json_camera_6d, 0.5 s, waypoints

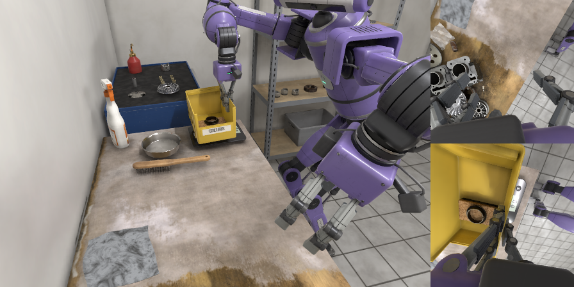R 48 -154 1084, 4 85 52, 98 -15 16, 2. L 167 116 485, -27 67 69, 60 -44 66, 128. Camera 592, -3 -85 -53
{"right": {"position": [0.048, -0.154, 1.084], "rotation": [-0.216, -0.505, 0.836, 0.976, -0.146, 0.164], "gripper": 0.002}, "left": {"position": [0.167, 0.116, 0.485], "rotation": [-0.750, -0.596, 0.285, 0.604, -0.442, 0.663], "gripper": 0.128}}

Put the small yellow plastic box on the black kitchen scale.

{"right": {"position": [0.047, -0.149, 1.098], "rotation": [-0.219, -0.508, 0.833, 0.975, -0.142, 0.170], "gripper": 0.000}, "left": {"position": [0.168, 0.116, 0.484], "rotation": [-0.752, -0.593, 0.287, 0.603, -0.444, 0.663], "gripper": 0.128}}
